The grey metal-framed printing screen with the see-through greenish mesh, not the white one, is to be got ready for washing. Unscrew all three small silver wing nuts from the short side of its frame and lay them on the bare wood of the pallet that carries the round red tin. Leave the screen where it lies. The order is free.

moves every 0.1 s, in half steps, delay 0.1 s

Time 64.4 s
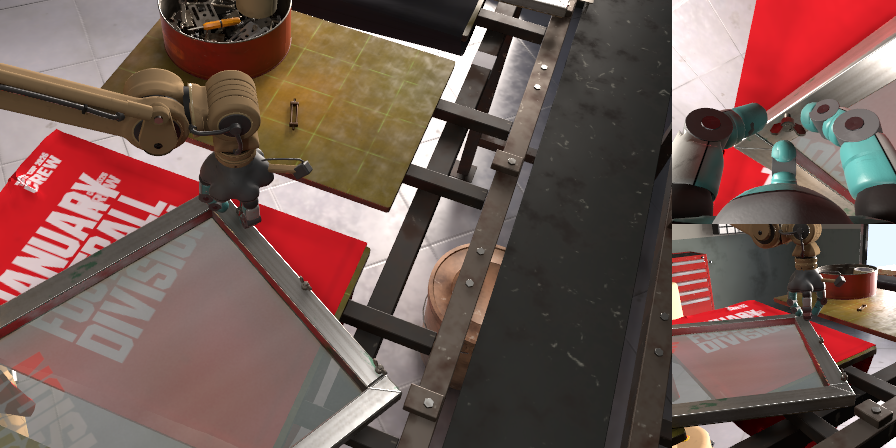C554 R473736430500600500446500416026t500477620i521512622m479512622e375643413

R501498499500506497500t500505500i494496501m506497501
R500500500501504499500t500502499i493496498m507496497
R499500499500504500500t500505497i491495496m510494494
Rt500503498i492496496m505497497
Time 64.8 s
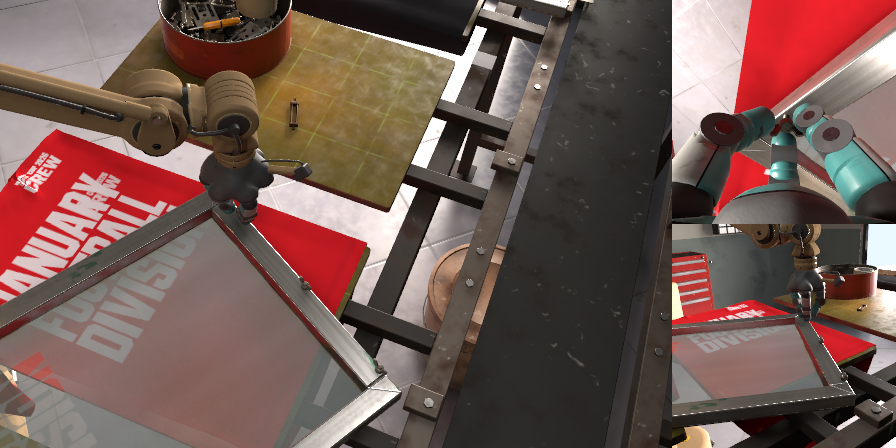C554 R473736430501600500443500418013t500481619i515509623m487507622e375643413

R500498500500488500500
R500498503500468500500i495497498
R499498504500436500500
R499498501500408500500i496497498
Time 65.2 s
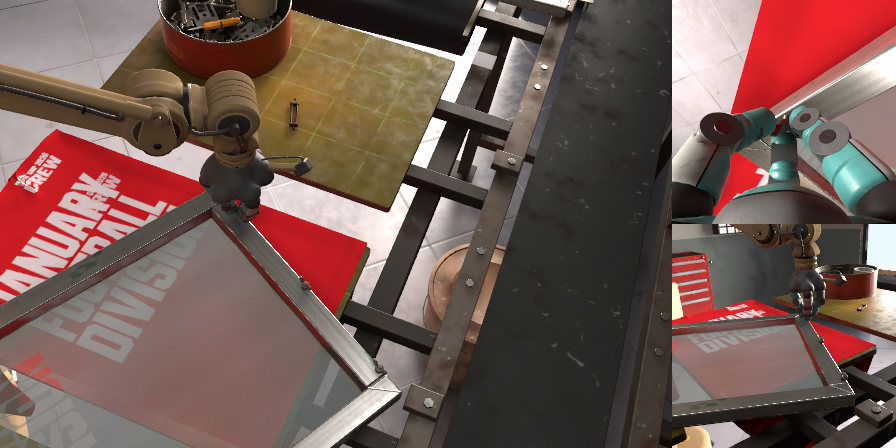C554 R473736430500600500465500406012t500481619i515508623m488507621e375643413

R499498501500394500500
R499498501500390500500
R501498501500390500500i497498498m502498499
R501498501500390500500m502498499
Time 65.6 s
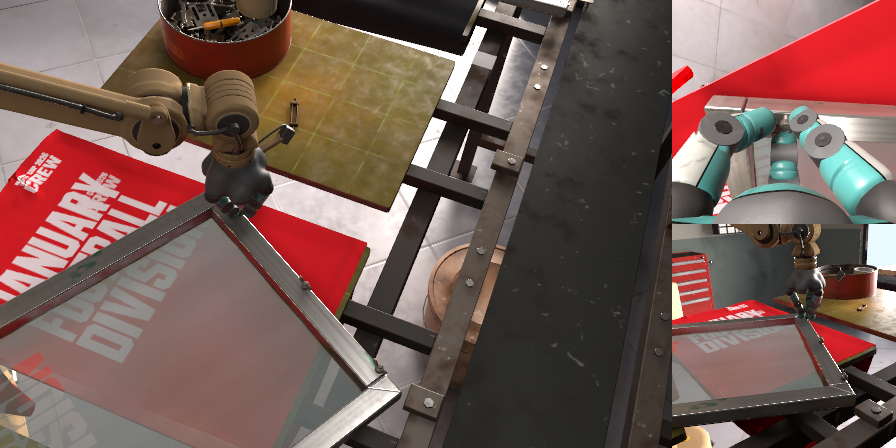C554 R473736430500600500542500409012t500481619i514508622m487507622e375643413

R501500501500390500500i498498499m502498499
R499500501500392500500t500504498i496497497m506496496
R499498501500392500500t500505497i493496496m509494494
R501498501500392500500m510493494
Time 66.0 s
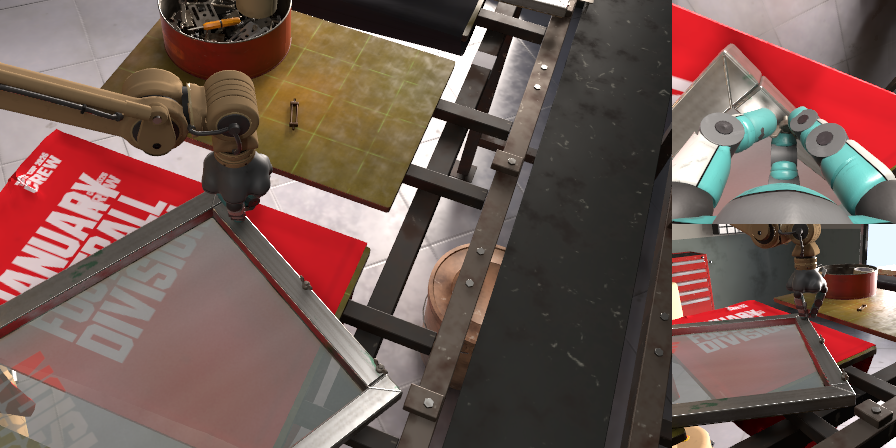C554 R473736430501600500594500466011t500483618i513507622m486508622e375643413

R501498501500390500500m510493494
R499498501500390500500m510493494
R499498501500390500500i493496495m510494494
R500498503500392500500
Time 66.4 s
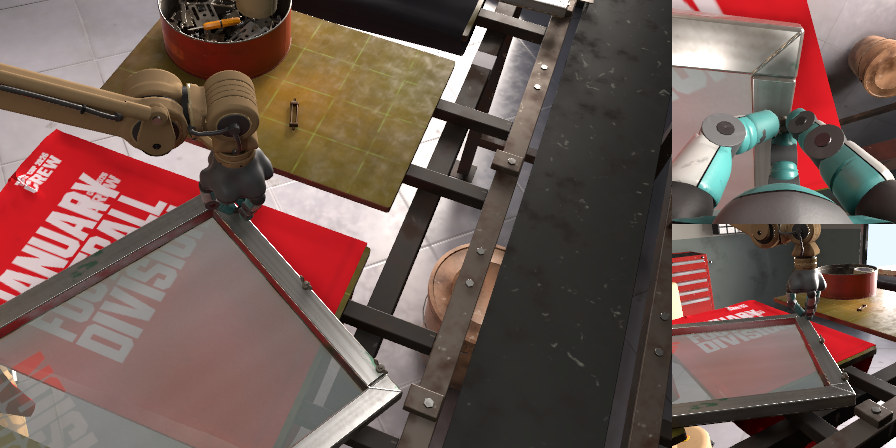C554 R473736430500600500590499544009t500484617i512507621m486508622e375643413

R500498503500392500500i493496496
R500498503500390500500
R500498503499390499500
R501498501499392499500
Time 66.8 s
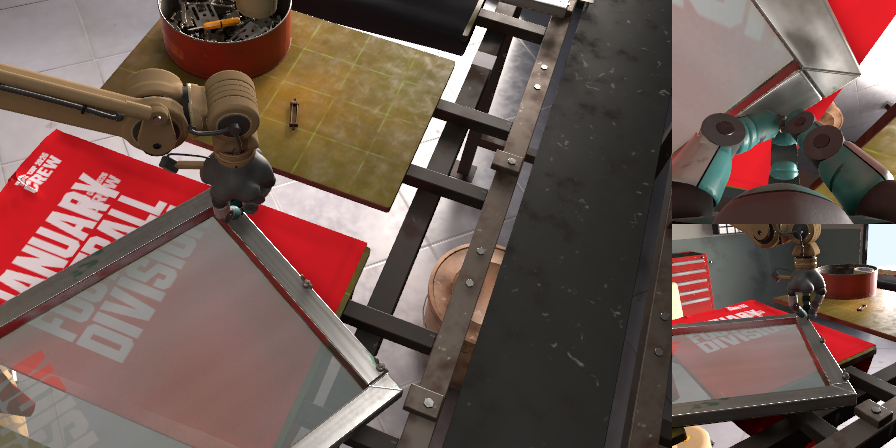C554 R473736430501600500530500595009t500484618i511506621m486508622e375643413

R500498500500392500500
R500498500499390501500t500502499i495497497m507496496
R499498501500390500500t500501500i497498498m506497497
R499498501500392500500i498499499m505497497
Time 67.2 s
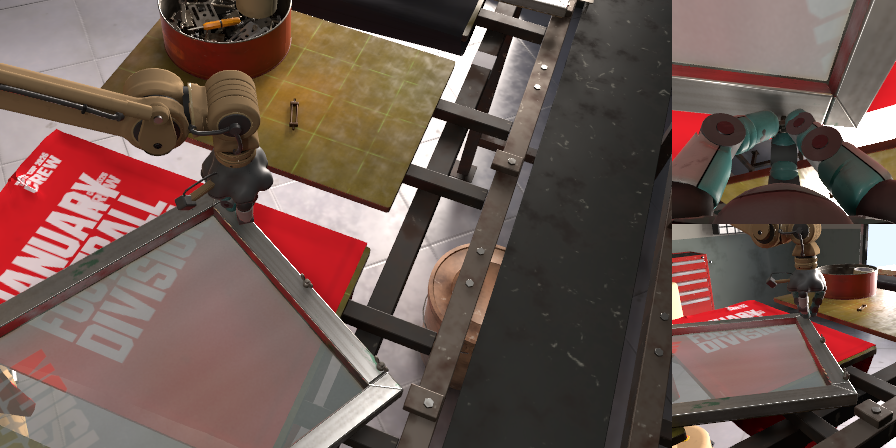C554 R473736430500600500453500588009t500483618i511506621m486508622e375643413

R499498501500392500500t500501500m504498498
R499498501499390499500t500499500i499500500m503498498
R497498503499390499500i501500500m502499499
R499500501500398500500i499499499m503498498
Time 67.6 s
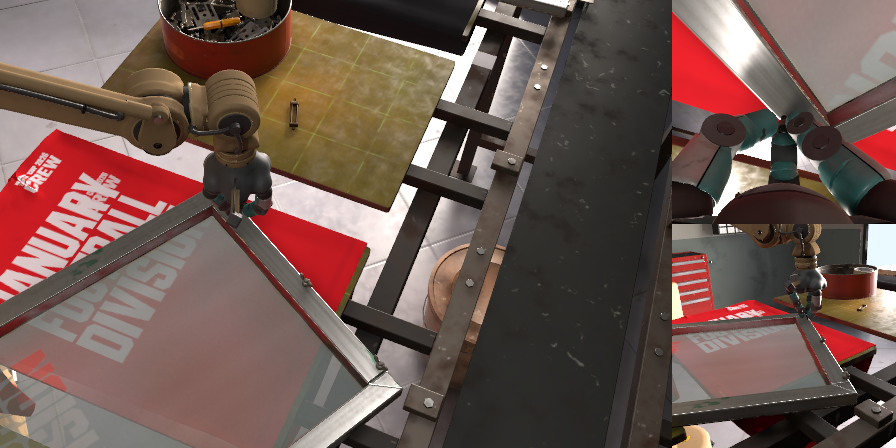C554 R473736430501600500404501528011t500482618i512507621m486508622e375642413

R500500500500436500500i499500500m502499499
R500500500500476500500i501500500
hold
R500500500500500500500
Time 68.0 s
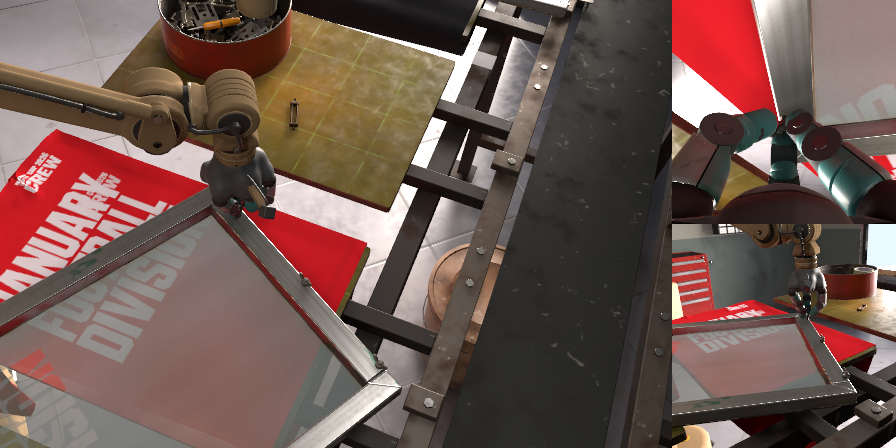C554 R473736430500600500400500499011t500482618i512507621m486508622e375643413

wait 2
R497500500m501500500
Rm499500500
Rt500499500
Rt500498500i502501501m497502499
Rm496502498
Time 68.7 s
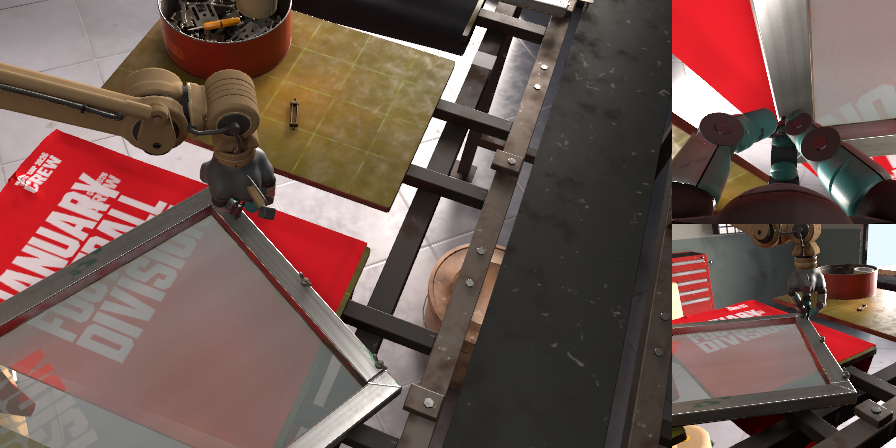C554 R473736430500600500400500500012t500482618i511506621m484509623e375643413

R499500501499508501500t500496500i504503502m495503497
R499498501499544501500t500493501i512507497m493504497
R499498501500584500500t500489501i520511496m491505499
R499500499501606499500t500488501i524514492m490506500
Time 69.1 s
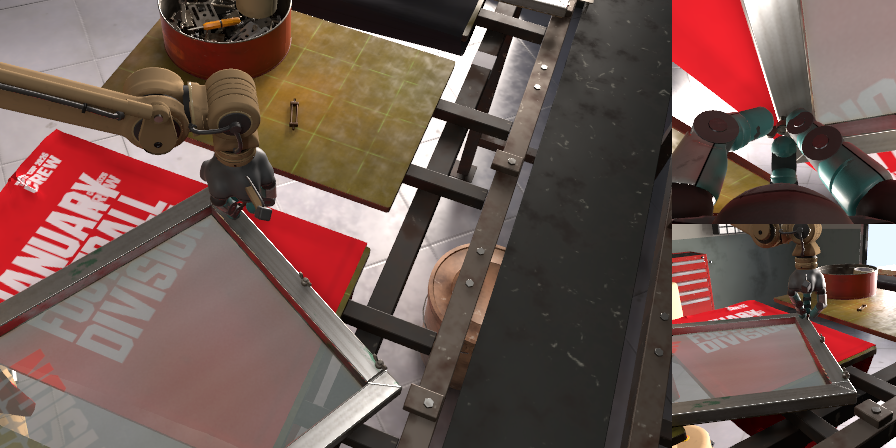C554 R473736430500600500401500512018t500478618i513507622m481511620e375643413

R499500499500610500500t500492500i526515493
R500498500500610500500t500496500i510506500
R500498500500608500500i499500504
R500500500500610500500i493496504
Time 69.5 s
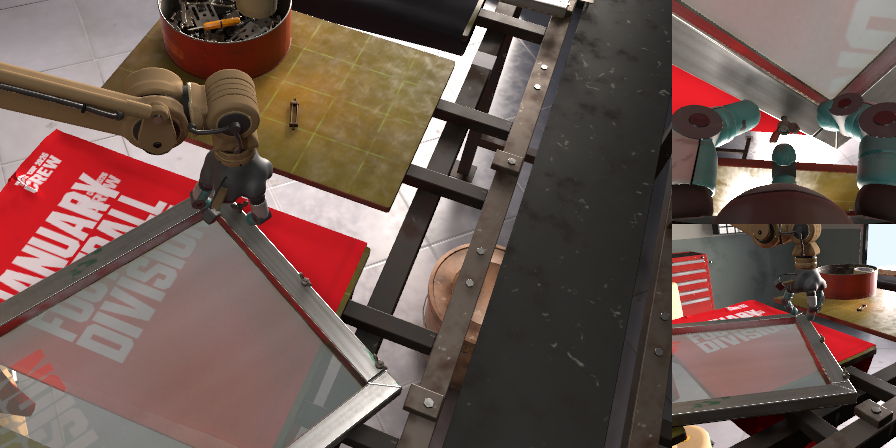C554 R473736430500600500447500585050t500467619i536521616m472516620e375643413

R499500499500610500500i493496503
R500500500500610500500
R500498500500610500500
R500498500500610500500
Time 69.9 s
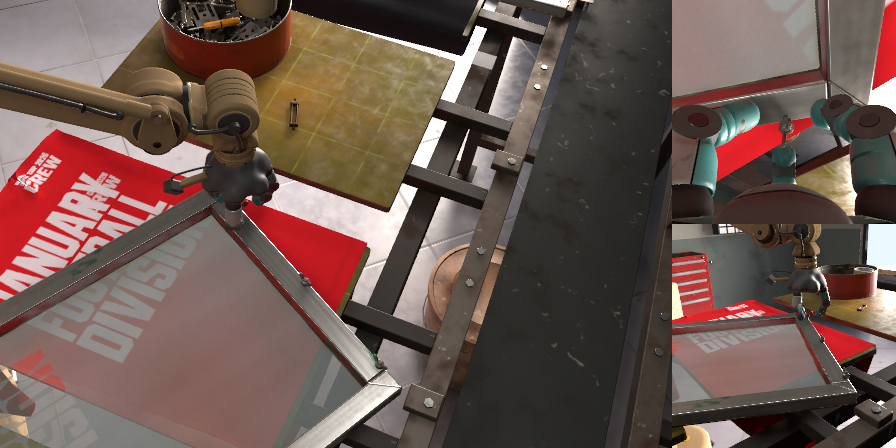C554 R473736430500600500525500597045t500467619i529517620m471516620e375643413

R499498499500610500500
R499500499500610500500
R500500500500608500500
R500500500501608499500
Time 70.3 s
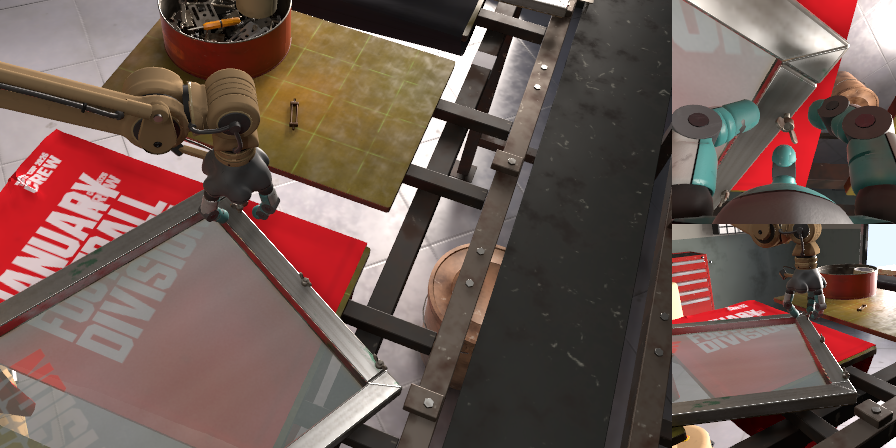C554 R473736430500600500587500549045t500467619i528516620m471517620e375643413

R500498500501608499500
R499498499500610500500
R499498499500610500500
R499500501500610500500
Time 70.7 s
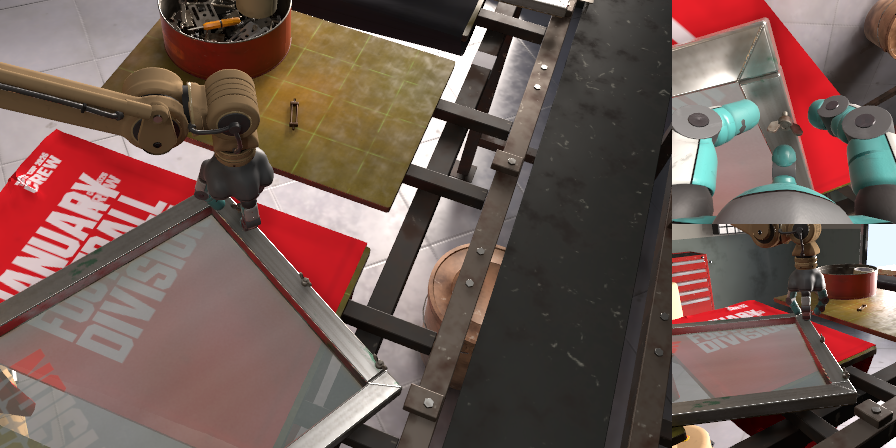C554 R473736430500600500596500472045t500467619i528516620m471517620e375643413

R499500501500610500500
R500500500500610500500
R500498500500608500500
R499498499500608500500
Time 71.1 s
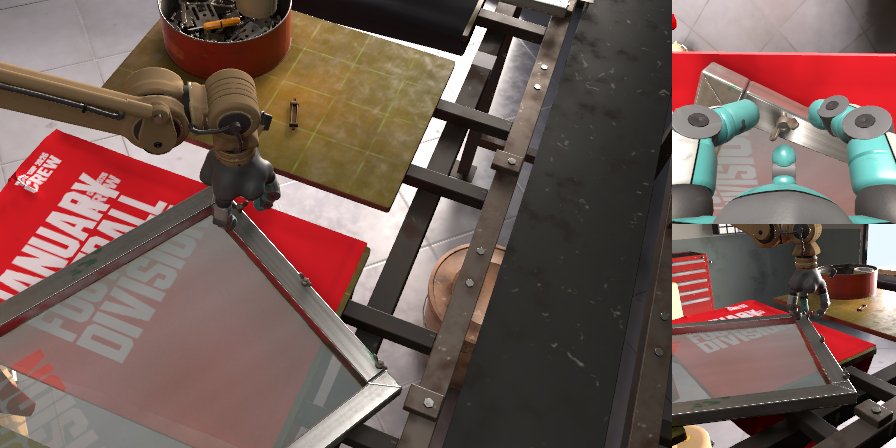C554 R473736430500600500546500411045t500467619i528516620m471517620e375643413

R499498499500610500500
R500500500499610499500
R500500500499602499500
R499500501500564500500
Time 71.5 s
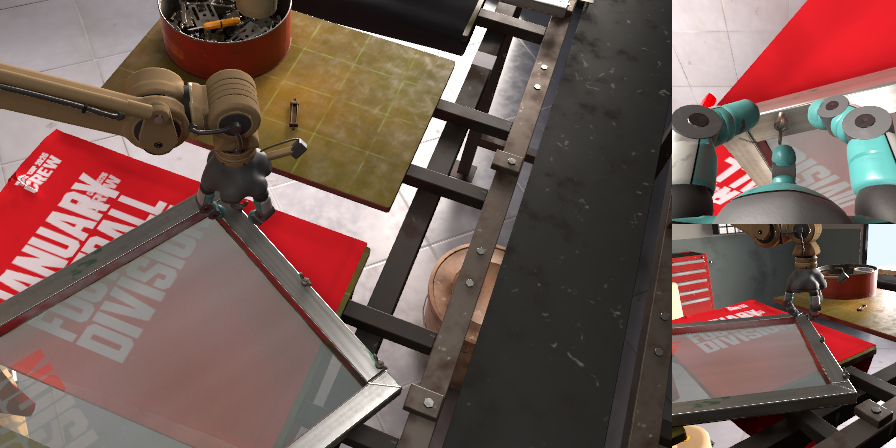C554 R473736430500600500468499405045t500467619i528516620m471517620e375643413

R499498499501524499500
hold
R500498500500500500500
hold
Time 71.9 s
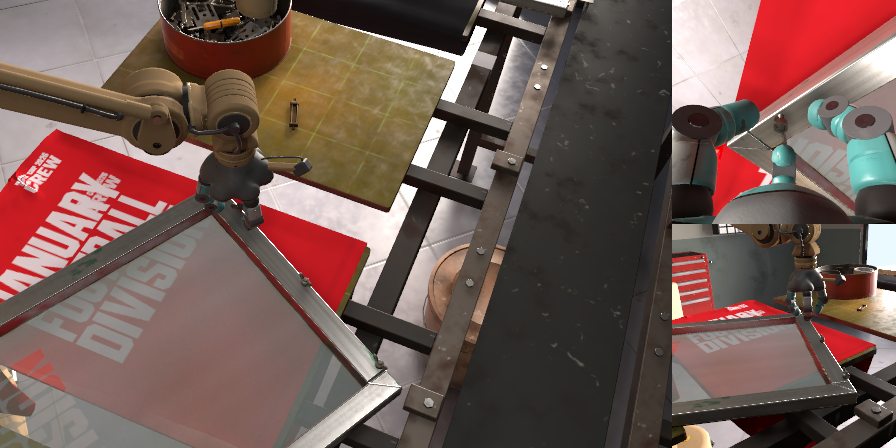C554 R473736430500600500450500413045t500467619i528516620m471517620e375643413

hold
R499500499500504500500t500501501i498499500m502499500
R497500500500510500500t500504501i495497500m505497500
R499500501500514500500t500508500i492495500m508496500
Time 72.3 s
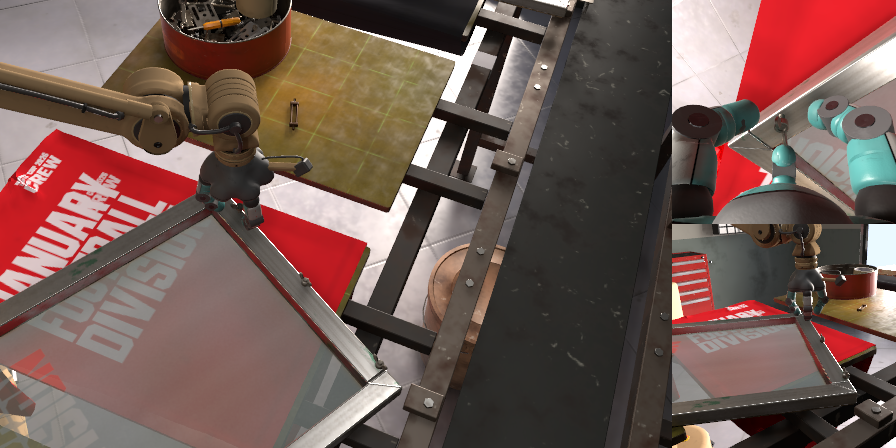C554 R473736430500600500448500414044t500467620i528516620m472516620e375643413

R500498500500514500500t500511500i490494501m510494500
R500498500500514500500t500512500i490494503m511494503
R499500499500514500500t500506499i494496501m506497500
R499500501500514500500t500505499i494497500m506496501
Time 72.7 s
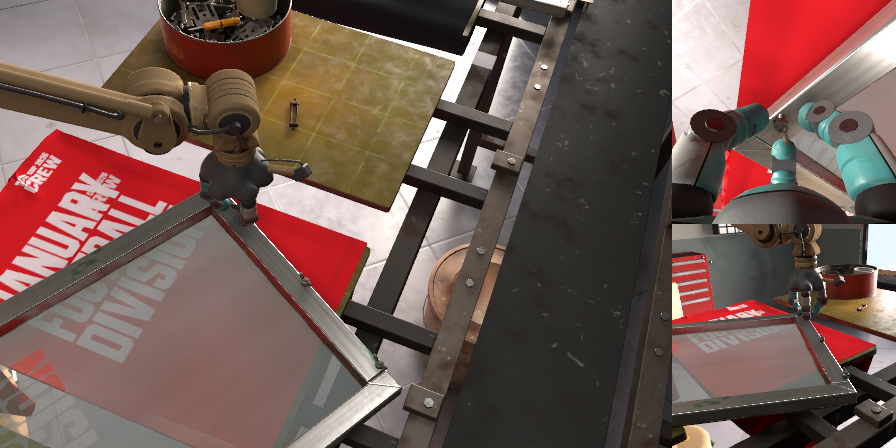C554 R473736430500600500441500420026t500477620i521512623m479512622e375643413

R500500500500514500500t500503498i493496497m507496497
R500498500500514500500t500505497i491495496m509495496
R499498499500506500500t500503498i494496497m507496496
R499498499500464500500m504497498
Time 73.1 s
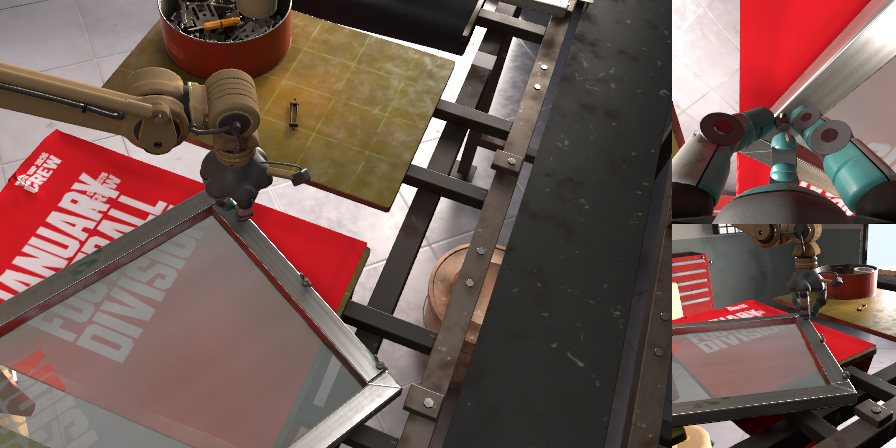C554 R473736431500600500432500427013t500482619i513508622m485508622e375643413

R499498499500420500500t500502499i495497498m505497498
R500498500500398500500t500503499i494496497m506496497
R500498500500392500500t500503498i492495495m508495495
R500500500500392500500i492495494
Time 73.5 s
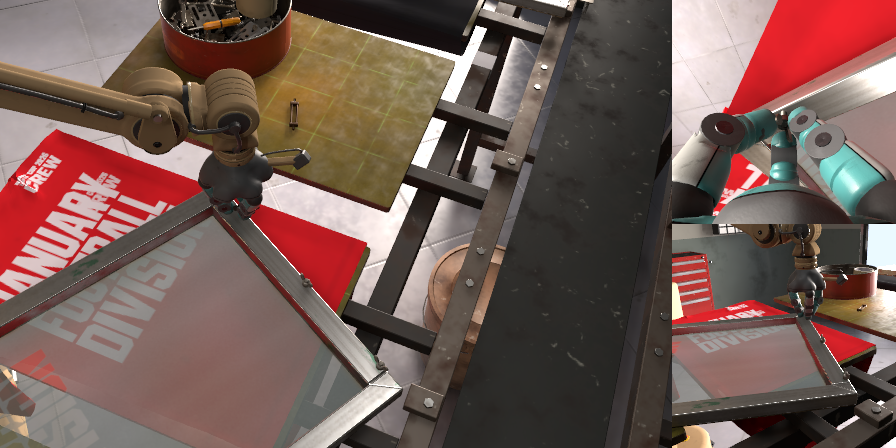C554 R473736430500600500483500402011t500483618i513508622m486508622e375643413

R500500500500394500500i491495494m508495494
R499498501500394500500m508495495
R499498501500394500500t500502499i490494493m509495494
R500498503501392501500t500503499i489493493m510494494
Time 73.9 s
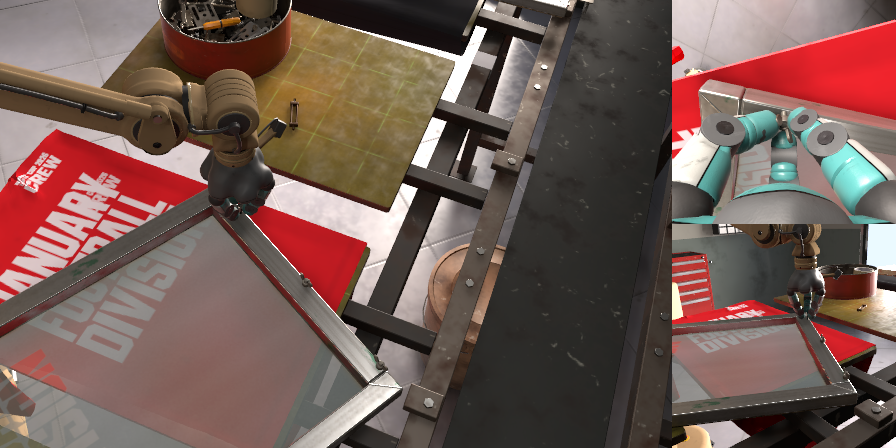C554 R473736430500600500557499418010t500484617i513507622m486508622e375642413

R500498500501392501500i489493492m510494493
R500498500500392500500i489493492
R499498501500394500500t500502499i490493493m509495494
R499498501500394500500t500501499i491494494m508495495
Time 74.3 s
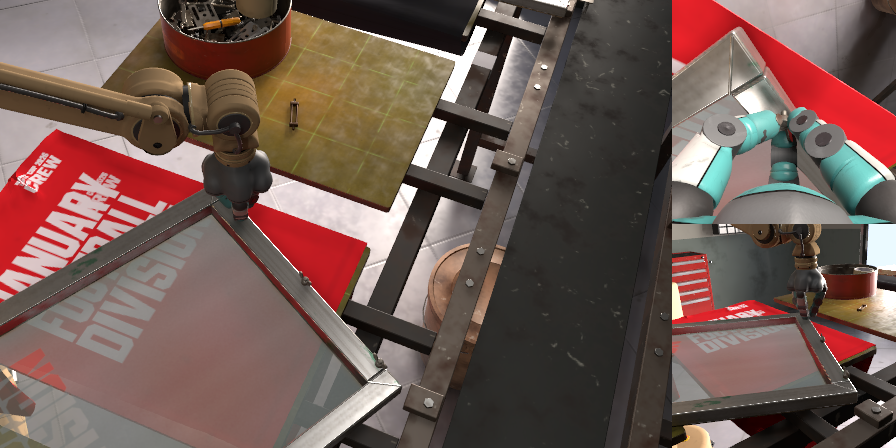C554 R473736431500600500599500483010t500485617i513507622m487508622e375643413

R497498500500394500500i491494494m507496495
R497498500500392500500t500499500i492494494m507496496
R497498500499392501500i492494494
R499498499497394500500i491494494
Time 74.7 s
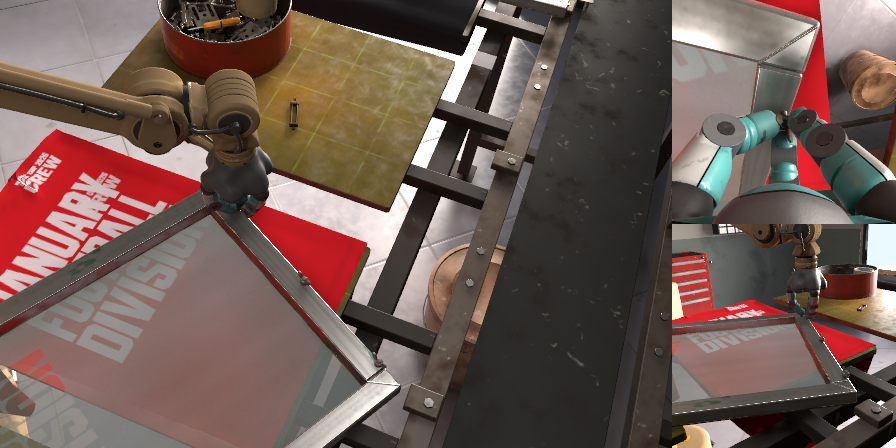C554 R473736431500600501582500557010t500484618i513508622m486508622e375643413

R499498499500394500500t500501500i490493493m509496495
R497498497500394500500t500502499i489492492m509495494
R499498496500392500500i489492492
R500498497500392500500i490492492
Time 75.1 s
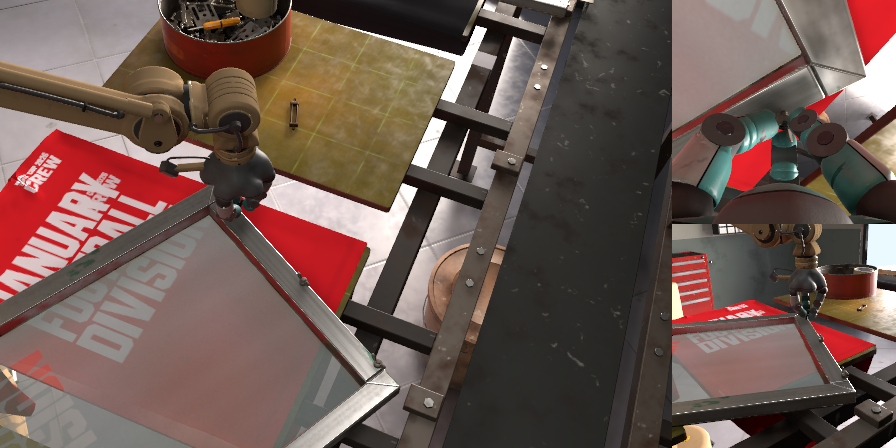C554 R473736431500600500518500598010t500484618i513508622m487508622e375643413

R499498499500394500500t501501500i490493493m508496495
R499498499500394500500t501500500i490493493m508496495
R499498499500392500500t501500500i490493493m508496495
R500498500500392500500t501500500i490493493m507496496
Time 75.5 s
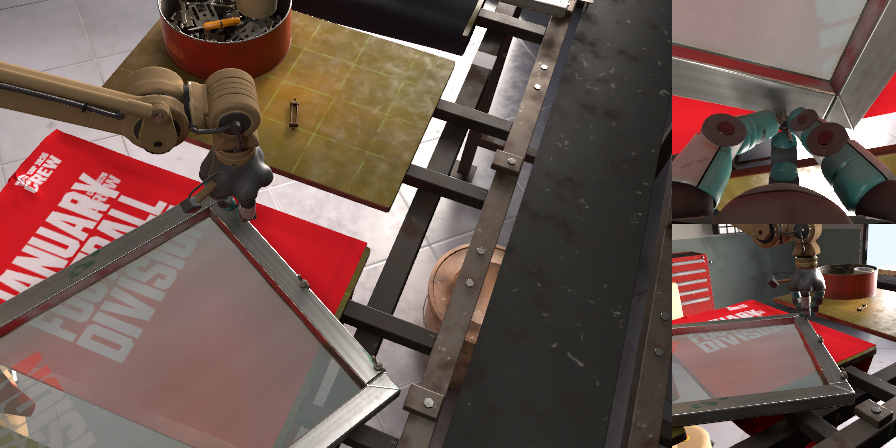C554 R473736431499600500452500587010t500484618i513507622m487508622e375643413

R501498499501394499500t501500500i491493493m507497496
R501498499501394499500t501500500i491493493
R500498500500400500500i491493494m507497496
R499498501500436500500i491493494m507497496
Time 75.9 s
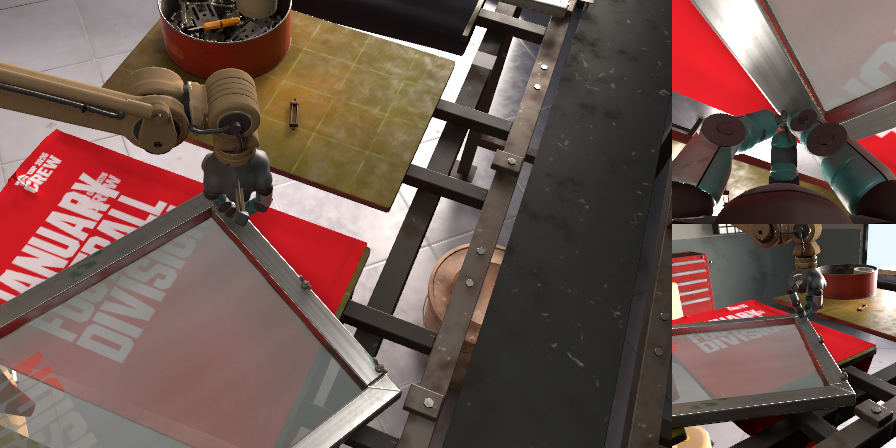C554 R473736430500600500402500518010t500484618i513507622m487508622e375643413

R500498500i490492493m507497496
R500498500501496499500i491493493m506497496
Ri491493494
Ri492493494
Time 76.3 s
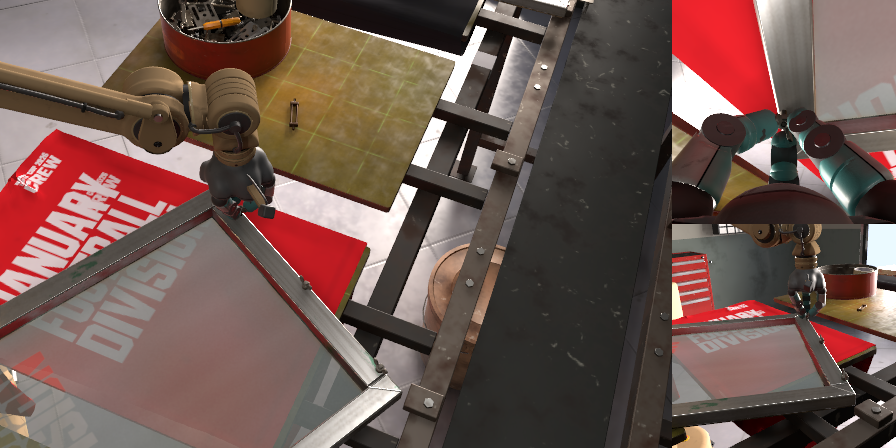C554 R473736430500600500400500499010t500483618i513507622m486508622e375642413

Ri494495496m505498498
Ri498498498m502499499
Ri501501500m500500499
Rt500499500i504502501m498501498
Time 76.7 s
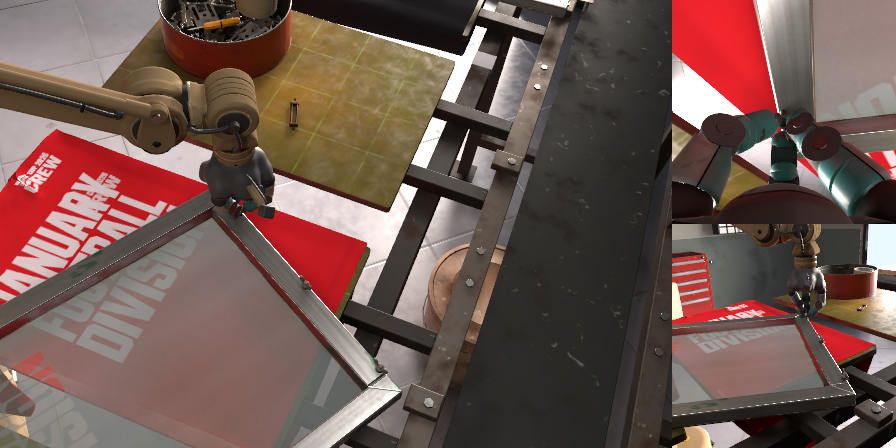C554 R473735430500600500400500499011t500483618i512507621m486508622e375642413

Ri503502497m496503499
Rt500498500i503502497m497502497
Rt500496500i506504497m493504498
R500500500t500492501i512507498m492504498
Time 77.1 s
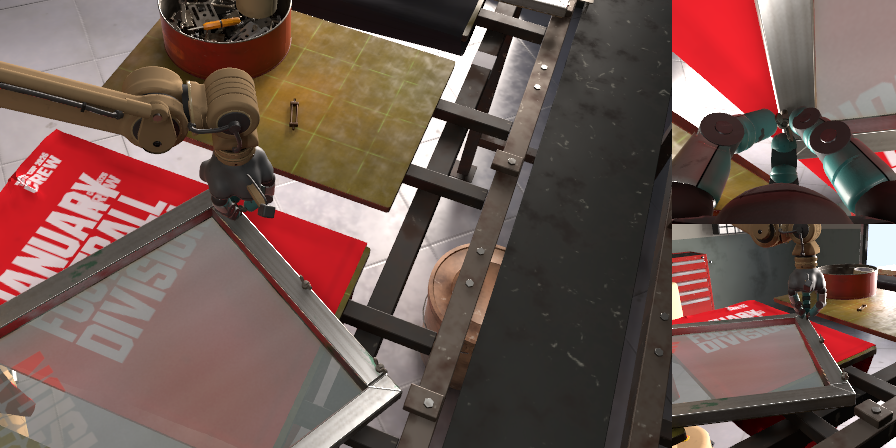C554 R473736431500600500400500499015t500482618i515509620m484509620e375642413

Rt500489501i513507498m490506499
Rt500489501i511506500m490506500
Rt500492501
hold
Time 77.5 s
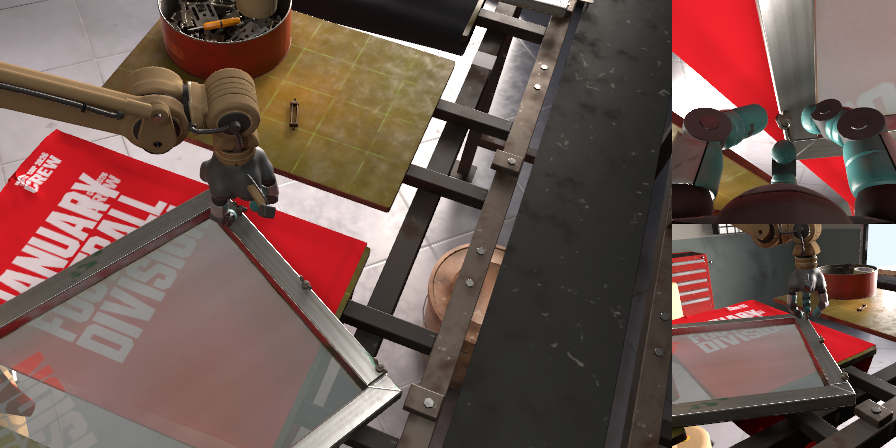C554 R473736431500600500400500499035t500472619i525514618m476514619e375643413

Rt500497500
Ri501500501
Rt500499500
hold
R500498500500508500500
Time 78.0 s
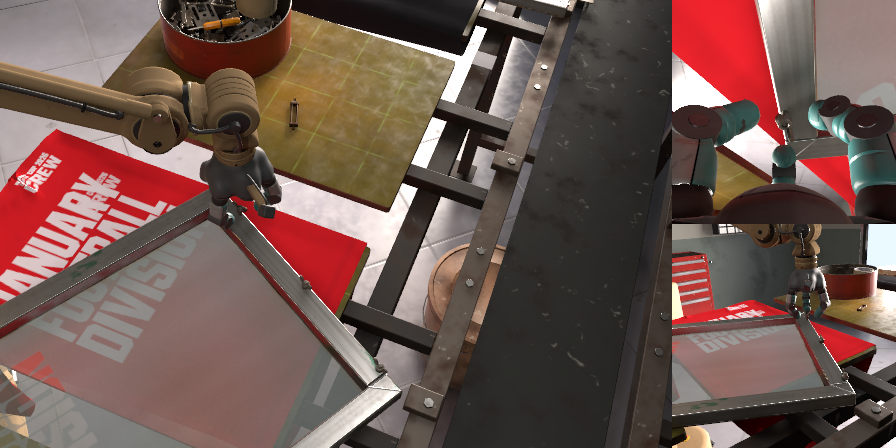C554 R473736431500600500400500499045t500467619i529517619m472516619e375643413

R500498500500544500500
R500500500500584500500
R500500500500606500500
R500500500500610500500
